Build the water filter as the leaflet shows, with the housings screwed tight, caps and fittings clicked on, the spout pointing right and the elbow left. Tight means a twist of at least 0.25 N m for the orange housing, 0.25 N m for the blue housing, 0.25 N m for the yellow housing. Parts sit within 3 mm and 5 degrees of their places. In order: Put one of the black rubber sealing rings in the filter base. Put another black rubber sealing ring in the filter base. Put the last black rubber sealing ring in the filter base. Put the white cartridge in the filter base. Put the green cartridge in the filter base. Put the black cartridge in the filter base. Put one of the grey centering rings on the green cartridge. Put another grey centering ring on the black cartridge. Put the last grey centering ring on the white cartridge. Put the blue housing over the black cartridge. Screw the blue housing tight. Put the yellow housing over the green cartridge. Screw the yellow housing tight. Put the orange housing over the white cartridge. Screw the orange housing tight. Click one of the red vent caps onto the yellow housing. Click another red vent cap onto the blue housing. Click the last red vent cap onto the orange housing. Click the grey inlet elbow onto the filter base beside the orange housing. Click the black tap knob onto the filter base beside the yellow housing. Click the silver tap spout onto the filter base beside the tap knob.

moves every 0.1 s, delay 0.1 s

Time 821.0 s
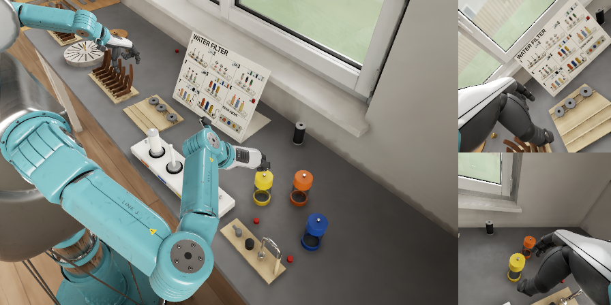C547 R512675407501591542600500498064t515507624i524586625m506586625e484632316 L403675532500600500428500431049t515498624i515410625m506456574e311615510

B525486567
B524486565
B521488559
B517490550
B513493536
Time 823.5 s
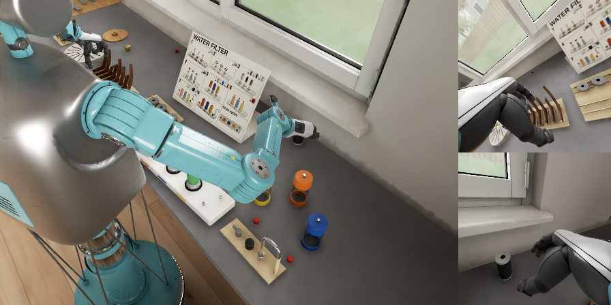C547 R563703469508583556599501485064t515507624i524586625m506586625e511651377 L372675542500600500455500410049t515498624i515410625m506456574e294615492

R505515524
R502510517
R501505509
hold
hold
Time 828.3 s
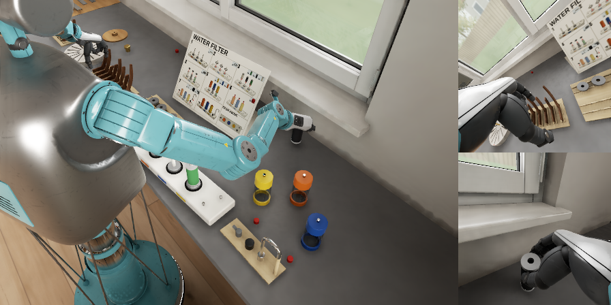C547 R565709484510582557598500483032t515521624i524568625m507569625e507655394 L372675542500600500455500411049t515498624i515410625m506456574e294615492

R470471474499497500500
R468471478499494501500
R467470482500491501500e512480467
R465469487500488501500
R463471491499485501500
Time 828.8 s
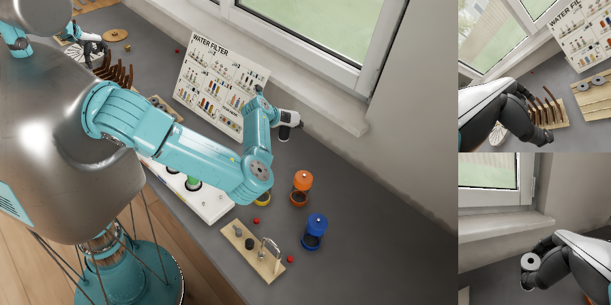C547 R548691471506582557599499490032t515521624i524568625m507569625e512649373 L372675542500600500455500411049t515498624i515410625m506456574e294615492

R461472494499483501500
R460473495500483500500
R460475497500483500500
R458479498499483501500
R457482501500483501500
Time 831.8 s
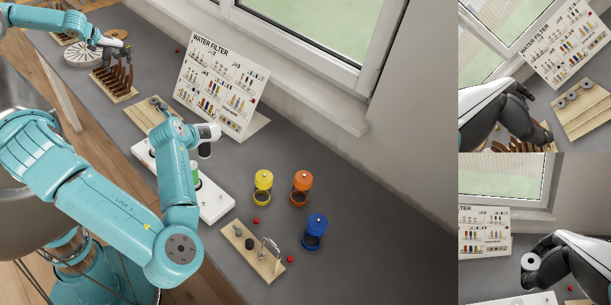C547 R482668427483582555596500528032t515522624i524568625m507569625e475640321 L394675533500600500429500429049t515498624i515410625m506456574e304615510

hold
hold
hold
R490500506500499500500
R479501512
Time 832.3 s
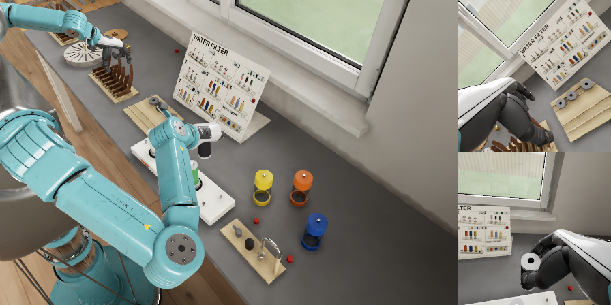C547 R482668427483582555596500528032t515522624i524568625m507569625e476640322 L394675533500600500429500429049t515498624i515410625m506456574e304615510

R469502519499498500500
R464502522499497500500
R461502524499497499500
R462504524499497499500
R466507522e490521536
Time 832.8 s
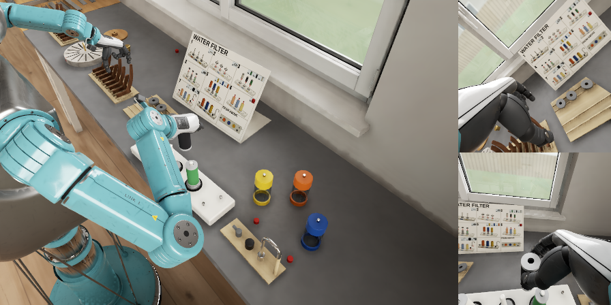C547 R464669438482583553595500532032t515522624i524568625m507569625e473654337 L394675533500600500429500429049t515498624i515410625m506456574e304615510

R471510518
R479512512500499500500
R487511508
R494507504
hold
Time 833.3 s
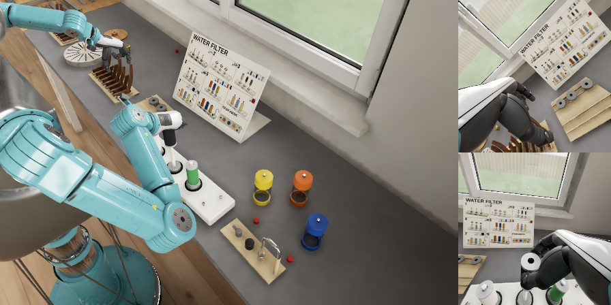C547 R453674445481583552594500534032t515522624i524568625m507569625e468662350 L394675533500600500429500429049t515498624i515410625m506456574e304615510

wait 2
R500501500500500501500
R500503500
R500504500501500501500
R500505500
R501506500
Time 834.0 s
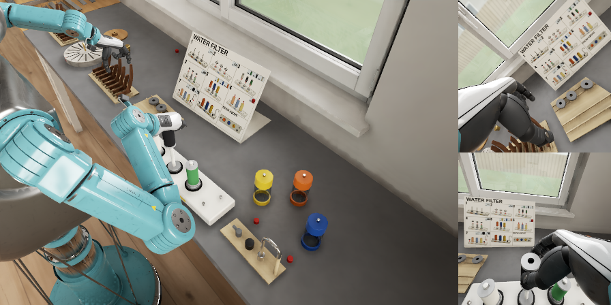C547 R452675446480583553594501534032t515522624i524568625m507569625e467663349 L394675533500600500429500429049t515498624i515410625m506456574e304615510

R500506501
R500506501
R500506500t500516496i499493498m499493498
R500506500
R500505500
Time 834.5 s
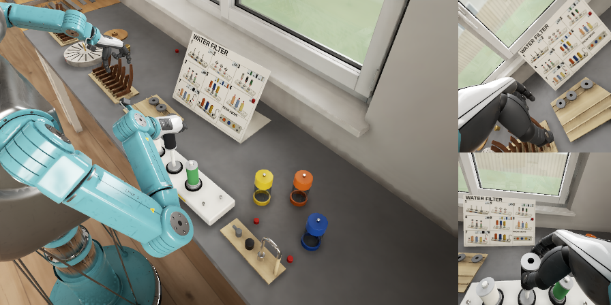C547 R453679446480582553594501534032t515522624i524568625m507569625e466664348 L394675533500600500429500429049t515498624i515410625m506456574e304615510

R500505500
R500506500
R500506500
R500506500
R500506500
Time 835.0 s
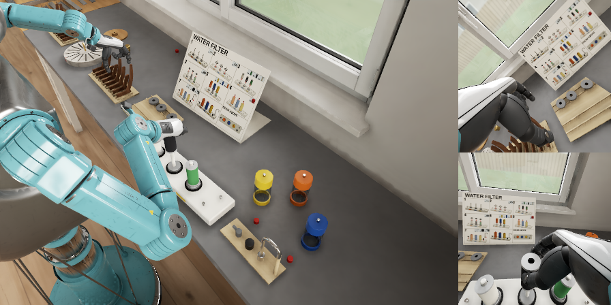C547 R453681446480582553594501534031t514522624i524568625m506569625e465664346 L394675533500600500429500429049t515498624i515410625m506456574e304615510

R500506500
R500505500e502499499
R500505499
R500506500
R500506500t502516497m500492498
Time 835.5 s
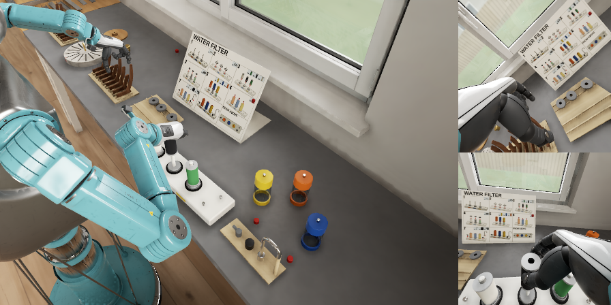C547 R453685446480582553594501534031t514522624i524568625m506569625e465664345 L394675533500600500429500429049t515498624i515410625m506456574e304615510

R499506500
R500506500
R500506500
R500505500
R500505500
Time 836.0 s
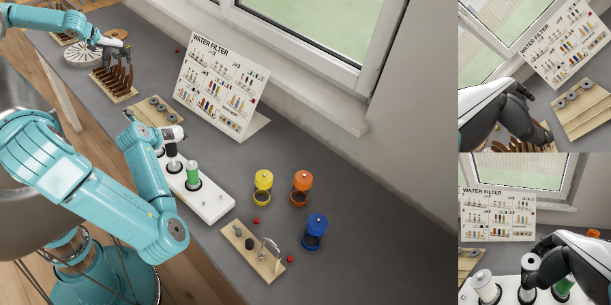C547 R453688446480582553594501534031t515522624i524568625m506569626e464665344 L394675533500600500429500429049t515498624i515410625m506456574e304615510

R500506500
R500506500
R500506500
R500506500
R500506500
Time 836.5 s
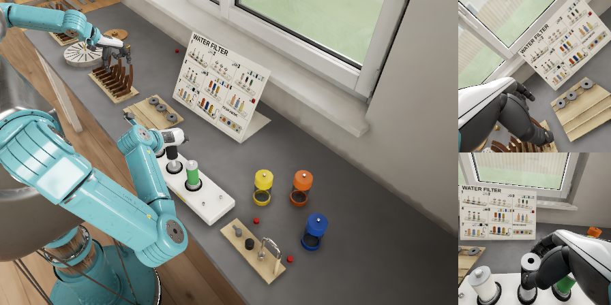C547 R453691446480582553594501534031t515522624i524568625m506569626e463666343 L394675533500600500429500429049t515498624i515410625m506456574e304615510

R500505500
R500505500
R500506500
R499506500
R499505500
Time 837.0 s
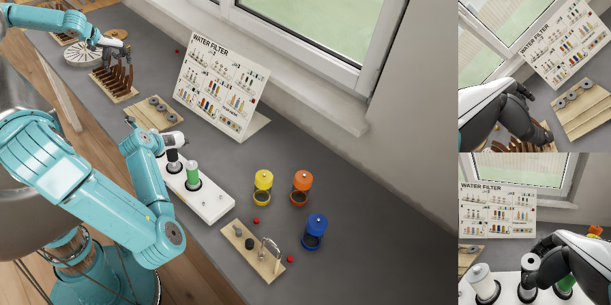C547 R453694446480582553594501534031t515522624i524568625m506569626e462666343 L394675533500600500429500429049t515498624i515410625m506456574e304615510

R500505500
R500506500
R500506500
R500506500
R500506500
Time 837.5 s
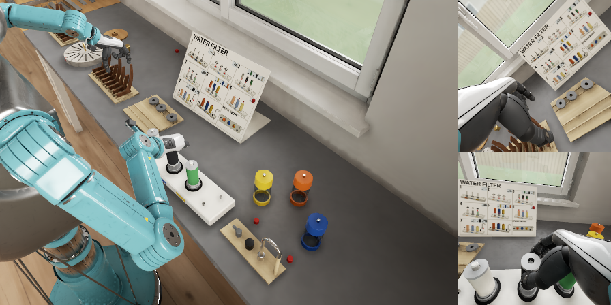C547 R452697446480582553594501534031t515522624i524568625m506569626e461667342 L394675533500600500429500429049t515498624i515410625m506456574e304615510

R500505500
R500505500
R500506500e501498500
R500506500
R500505500
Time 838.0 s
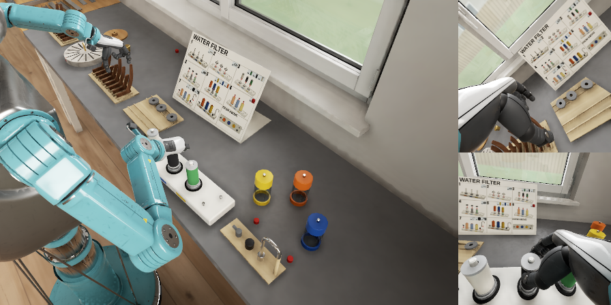C547 R452701446480582553594501534031t515522624i524568625m506569626e460667342 L394675533500600500429500429049t515498624i515410625m506456574e304615510

R500505500
R500504499
R500500500
hold
hold
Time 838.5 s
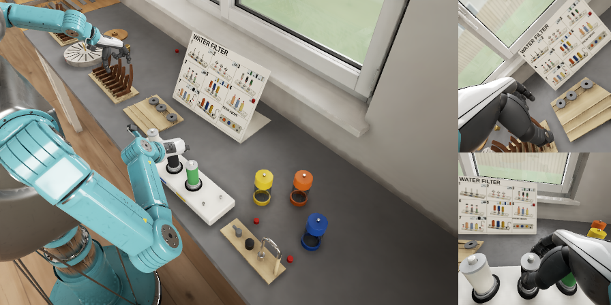C547 R452702446480582553594501534031t515522624i524568625m506569625e460667341 L394675533500600500429500429049t515498624i515410625m506456574e304615510

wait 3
Rt502514497i499494499m500493498
Rt501506499i500498499m500497499
Rt500499500i500501500m500501500
Rt500499500i500501500m500501500
R501500500t500498500i500502500m500502500
Rt500498500i500502500m500502500
Rt500496500i500505500m500505500
R500500500t500491500i500510500m500511500
Rt500489500i500513500m500513500
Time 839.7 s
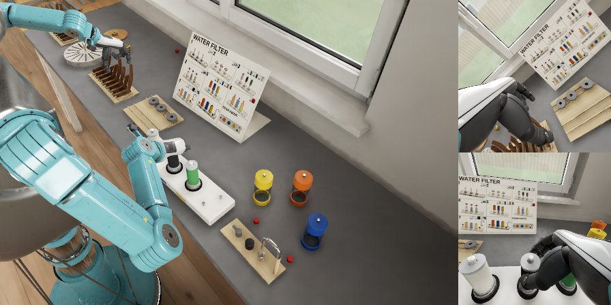C547 R453702446480582553594501534039t515518624i524572625m506572626e460667342 L394675533500600500429500429049t515498624i515410625m506456574e304615510

Rt500493500
Ri499506500
Rt500499500
hold
hold
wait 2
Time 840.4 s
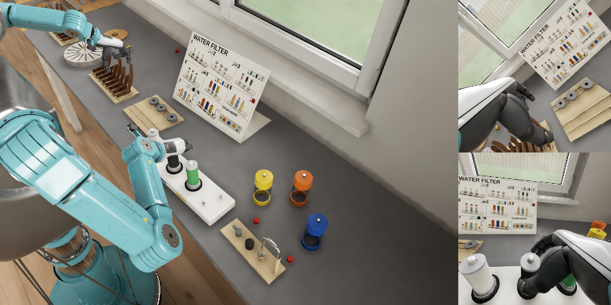C547 R453702446480582553594501534062t515508624i523585625m507585626e460667342 L394675533500600500429500429049t515498624i515410625m506456574e304615510

Li501499500
Lt500502501i502496501m500500509
Lt500507500i505491500m499491529
Lt500512499i506491500m499464546
Lt500512499i506490499m501441540
Li505493499m501455522
Lm501473503
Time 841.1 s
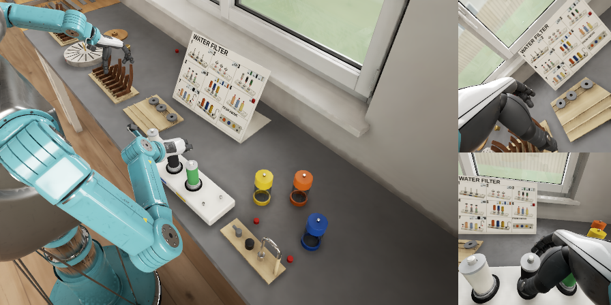C547 R453702446480582553594501534062t515508624i523585625m507585626e460667342 L394675533500600500429500429090t515510623i522396625m506413625e304615510

Lm500488499
hold
hold
hold
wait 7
R500489499t500498500i500503500m500503500 L505502498t500492502i500503501m500503500
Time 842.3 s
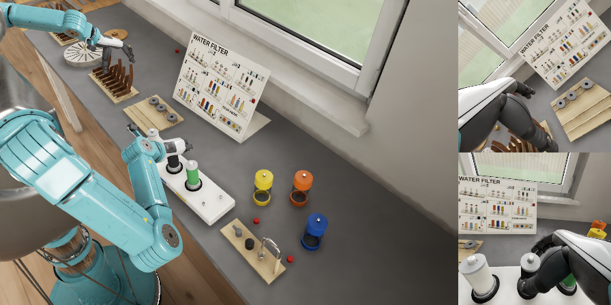C547 R453702446480582553594501534062t515508624i523585625m507585626e460667342 L394675533500600500429500429096t515512623i524394624m506394625e304615510

R500476499t500492500i500508500m500508500 L511505497t500486502i500508501m500508500
R502464500t500493500 L517507495500501500500t500484501i500511501m500512500
R505458498499500500500e515489509 L520508494t500488500i500512500m500512500
R514462492497499499500 L520509494500501500500t500497500i500510500m500512500
R526471485496498498500 L520510494500501500500t500497500i500504500m500505500
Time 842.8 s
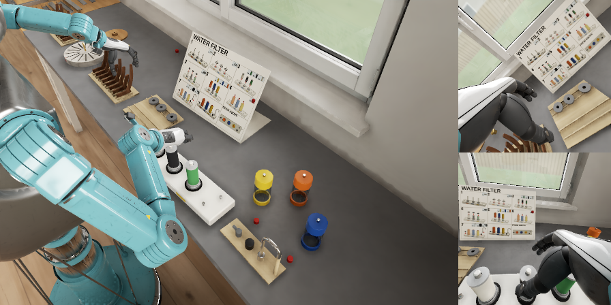C547 R453688445480583553594501534077t515501625i523593625m507593626e464665344 L400677531500600500429500430074t515496625i524407626m506406625e310617512

R534483480495497498500 L521510493500502500500i500504500m500504500
R538492477494497497500 L521509492t500494500i500499500m501500500
R540496476494497497500 L521509493t500499500i500501500m500502500
R540497476494497497500e514467472 L521509493500501500500t500499500
R540497476494498497500 L521510493t500495500i500503500m500504500
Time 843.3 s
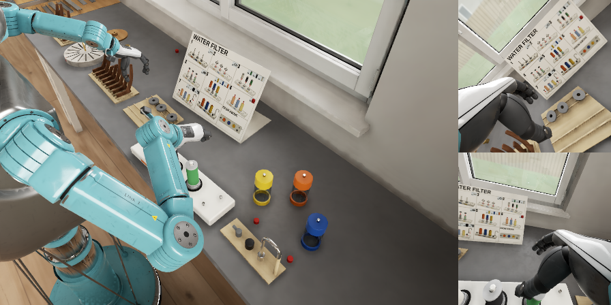C547 R471680435482588544592500539077t515501624i523593625m507593626e474651333 L411682528500600500427500431064t515491625i524412626m506412625e321621513

R539497476494498497500 L521510493500501500500t500501500i500501500m500501500
R539496476494497497500 L521509494501501499500
R540496476493497497500 L521508494501501499500e521504499
R540497476493498497500 L521509493500501500500m500499500
R540497476494498497500 L521509493500502500500t500501500
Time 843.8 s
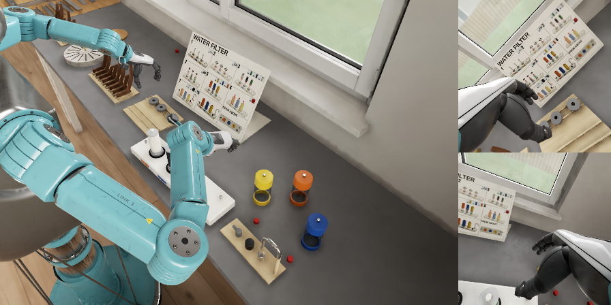C547 R492678422485593532590500543077t515501624i523593625m507593626e478635321 L422687524500600500426500433063t515492625i524413626m506414625e332624513

R540496476494497497500 L520510493
R541496476494497497500 L520511494
R540498476494498497500 L519513494500501500500
R540499476494499497500 L517515495
R540501475494500497500 L515516496
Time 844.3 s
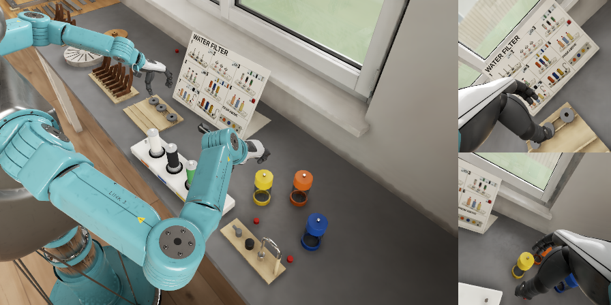C547 R514677409488597521588500547077t515501624i523593625m507593626e478625316 L433693521500600500425500434064t515492625i524413626m506414625e343628511

R540503476494501497500 L513518496500501499500
R540505476495502497500 L511521496
R539507476495503497500 L508523497
R539508476495504497500 L505523498e509509494
R539508477495504497500 L502523500
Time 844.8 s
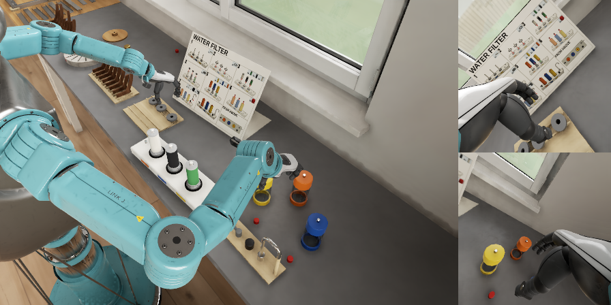C547 R535679395493599511589501545077t515501624i523593625m507593626e479624316 L440703519500600500424500435064t515492625i524413626m506414625e350634508

R540510477494505497500 L500524500
R539511478495506498500 L499524500
R535510480495505498500e506505515 L500521500
R530508482496504497500 L500518500
R523505486497503497500 L500514500
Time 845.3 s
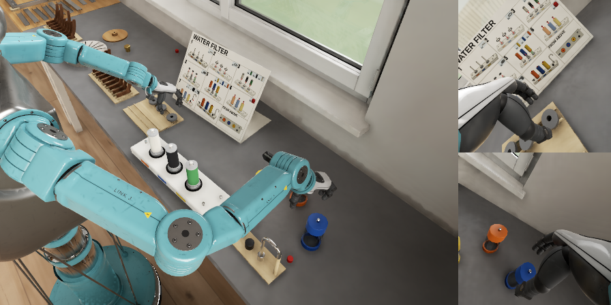C547 R555684383497600503593501538077t515501624i523593625m507593626e481628323 L440716519500600500424500435064t515492625i524413626m506414625e353640504

R515504491498503499500 L500509500
R508502495 L500505500
L500502500
hold
hold
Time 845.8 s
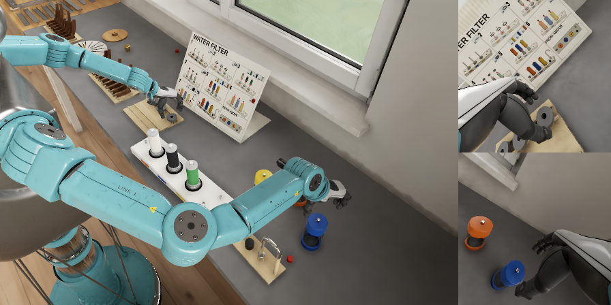C547 R563685379499600500594501534077t515501624i523593625m507593626e483629327 L440720519500600500424500435064t515492625i524413626m506414625e354642503

L500501500
L500503500
L500505500
L500506500500500501500
L500506500
L500506500
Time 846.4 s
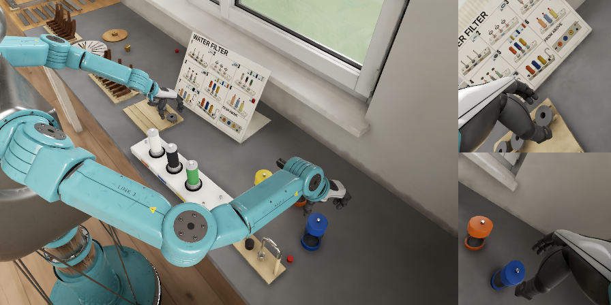C547 R563685379499600500594501534077t515501624i523593625m507593626e483629327 L440722519500600500424500435064t515492625i524413626m506414625e355643502

L499506500
L500505500
L500505500
L500506500
L500505500
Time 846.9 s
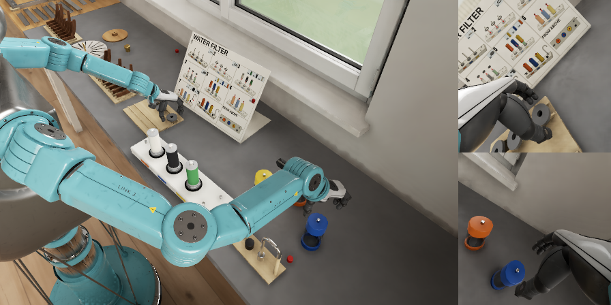C547 R563685379499600500594501534077t515501624i523593625m507593626e483629327 L440725519500600500424500435064t515492625i524413626m506414625e355645501

L500504500
hold
hold
hold
Lt500497500i500503500m500504500
Lt500492500i500508500m500510500
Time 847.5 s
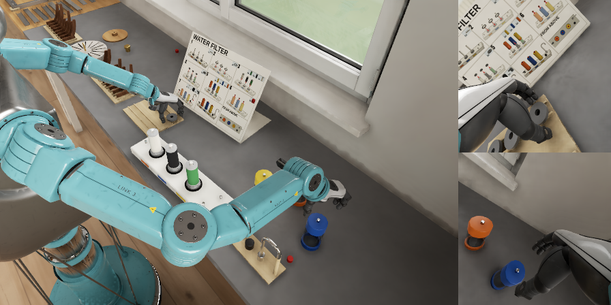C547 R563685379499600500594501534077t515501624i523593625m507593626e483629327 L440727519500600500424500435064t515492625i524413626m506414625e356645500

Lt500489500i500511500m500512500
Lt500489500i500511500m500512500
Lt500490500i500512500m500512500
Lt500494500i500511500m500502500
Lt500498499i500500499m500501499
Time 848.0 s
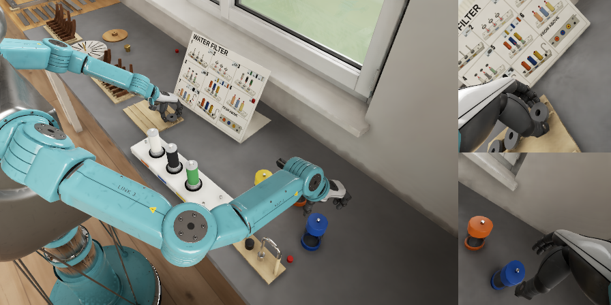C547 R563685379499600500594501534077t515501624i523593625m507593626e483629327 L440727519500600500424500435040t515482625i524427626m506427626e356645500

Lt501493498i499499499m500502498
Lt501494499
Lt501492499i499504499m500505499
Lt500493499
hold
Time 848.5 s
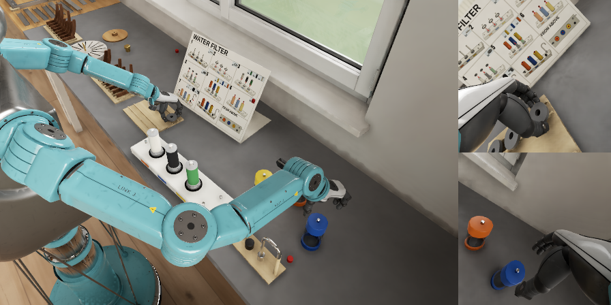C547 R563685379499600500594501534077t515501624i523593625m507593626e483629327 L440727519500600500424500435039t515481624i524427625m506427625e356645500

hold
L500488500e498491505
L500475499
L501463497
L502457493
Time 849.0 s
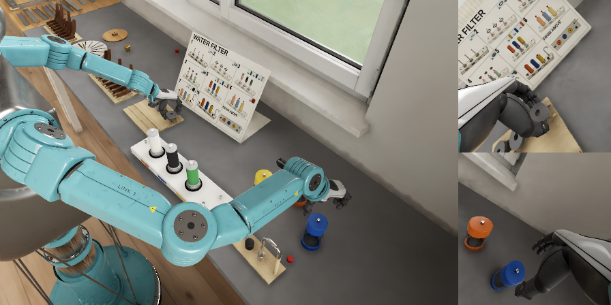C547 R563685379499600500594501534077t515501624i523593625m507593626e483629327 L440721519500600500424500435039t515482624i524428625m506428625e355642502

L503452492e494477513
L503452490t500491499m500505499
L504455488500501501500t500490499i500504500m500506499
L506457483
L509463475500502500500m500506498e509483503
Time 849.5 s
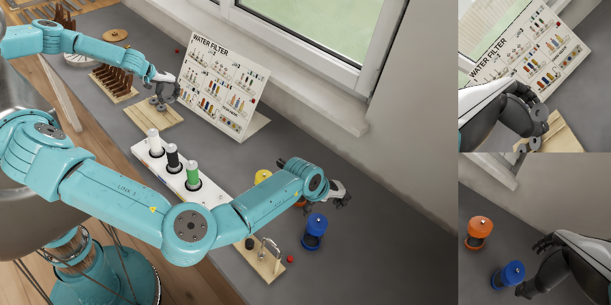C547 R563686379499600500594501534077t515501624i523593625m507593626e483629327 L441700515500600500424500435039t515482624i524428625m506428626e352632508

L511470466500503500500
L513480460500504501500t500492498m500505498
L515487457500504501500t500493499i500503500
L515495455500504500500
L515499455500504500500m500504499e525502487
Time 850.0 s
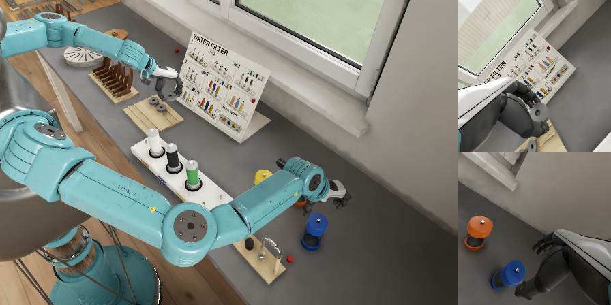C547 R563685379499600500594501534077t515501624i523593625m507593626e483629327 L447684496499600501420500440039t515482624i524428626m506428625e359627507

L514502454500504501500t500492499i499502499
L515501454500505500500
L515501454500505500500
L514501454500505500500e527503479
L514502454500504500500
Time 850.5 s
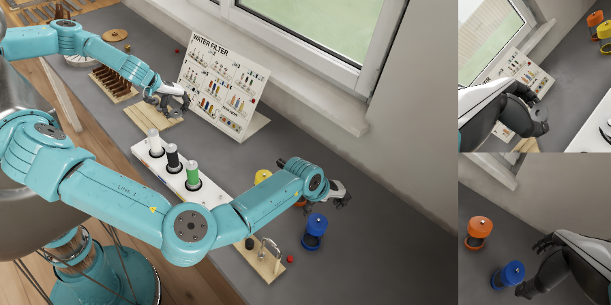C547 R563685379499600500594501534077t515501624i523593625m507593626e483629327 L455683472499600501415500447039t515482624i524428625m507428625e373629498

L515501454500504500500
L515502454500505500500
L515501454500505500500e525500471
L514502454500504500500
L514503455500504500500e520507466
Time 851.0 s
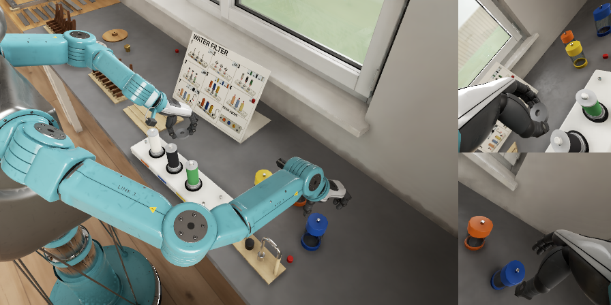C547 R563685379499600500594501534077t515501624i523593625m507593626e483629327 L463684448499600501411500454039t515482624i524428625m507428625e387631485

L513508461500503500500e514516467
L511512469500502500500
L507514478
L504512485
L502507493
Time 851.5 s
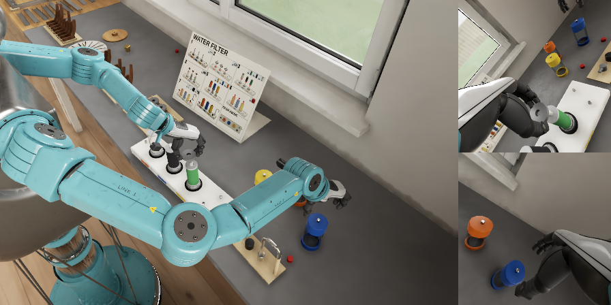C547 R563686379499600500594501534077t515501624i523593625m507593626e483629327 L469689429498600502409499458039t515482624i524428625m507428625e394636469

L501503498500500499500
L500501500
hold
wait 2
L500501501
L501502501e497507498
